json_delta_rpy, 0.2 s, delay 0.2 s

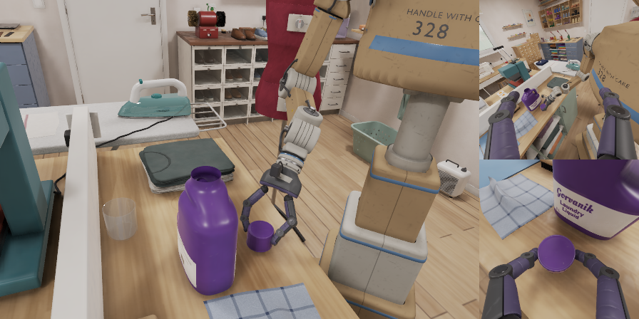R 476 -299 38, 69 -11 -71, -16 -99 0, 50, tips 0 -38 146, 0 29 146. L 300 114 563, -11 -95 -29, -98 16 -14, 126, tips 0 75 146, 0 -74 147. Camera 991 -159 519, -81 -31 -50, -39 92 6

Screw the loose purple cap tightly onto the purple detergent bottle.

{"right": {"position": {"x": 0.4, "y": -5.5, "z": 49.3}, "grip": 0.28}}
